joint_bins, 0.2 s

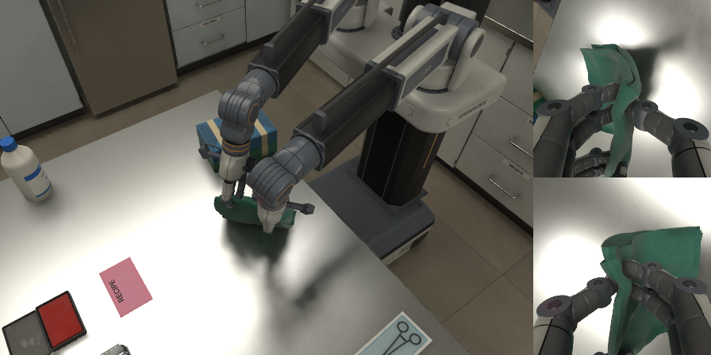R joints -29 93 244 0 -79 171, 684 178 978, 21 11 -97, -76 -60 -23, 0, tips 0 -7 144, 12 7 145, -12 7 145. L joints 15 92 232 13 -109 -154, 625 267 982, -23 -28 -93, 74 57 -36, 0, tips 0 7 143, 12 -7 145, -12 -8 145. Torso joints 675. Camera 963 734 1810, -36 -53 -77, -82 57 0

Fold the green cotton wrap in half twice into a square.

128 125 132 128 133 128 0 128 128 128 128 128 128 128 128 128 129 125 133 127 131 126 0 128 128 128 128 128 128 128 128 128 128
